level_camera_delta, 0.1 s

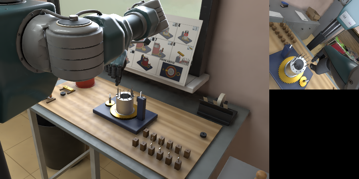R -54 458 901, -7 99 -11, -27 -12 -96, 0, tips 15 35 124, 16 56 127, 7 45 64, -10 43 56, -22 41 51. Base. Camera 636, 2 48 88, 100 -4 0

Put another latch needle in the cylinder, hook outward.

R500500500500500500509t500497501i499508500m500500505r500498507l501498506 B500500500
